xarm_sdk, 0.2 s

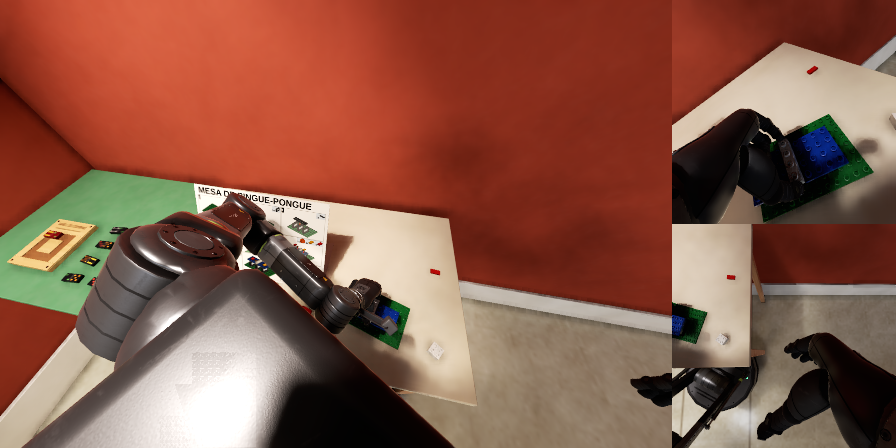R 332 -330 308, -57 29 -77, 82 8 -57, 96, tips 15 -12 123, 21 106 124, 4 106 125, -13 107 122, -28 104 102. L 270 98 77, 4 -24 -97, -98 -21 2, 39, tips 15 -8 124, 15 -80 125, 6 -45 63, -10 -43 56, -22 -42 51. Base. Head 40 52. Camera 48 47 722, 47 40 -79, 64 -77 0
right.set_servo_cartesian([332.1, -329.9, 308.4, -143.2, -16.5, 83.4])
right.set_gripper_position(850)
right.move_thumb(14.9, -12.0, 123.1)
right.move_index(21.1, 105.7, 124.2)
right.move_middle(4.0, 106.3, 125.3)
right.move_ring(-12.5, 106.7, 121.6)
right.move_little(-28.1, 104.4, 102.2)
left.set_servo_cartesian([270.2, 97.8, 77.3, 179.0, -14.1, -77.5])
left.set_gripper_position(349)
left.move_thumb(14.6, -7.9, 124.2)
left.move_index(14.9, -79.8, 125.2)
left.move_middle(6.4, -44.7, 62.7)
left.move_ring(-10.1, -43.3, 55.6)
left.move_little(-21.8, -41.8, 50.5)
base.move(0.0, 0.0, 0.0)
head.move(39.9, 52.0)

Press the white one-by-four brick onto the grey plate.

right.set_servo_cartesian([332.0, -329.8, 308.4, -143.2, -16.5, 83.4])
left.set_servo_cartesian([270.4, 98.1, 76.2, 179.1, -14.1, -77.5])
left.set_gripper_position(213)
left.move_thumb(16.6, -41.9, 118.3)
left.move_index(19.2, -46.7, 117.1)
left.move_middle(6.4, -44.8, 62.7)
left.move_ring(-10.2, -43.6, 55.4)
left.move_little(-21.0, -41.0, 51.1)
base.move(0.0, 0.1, 0.0)
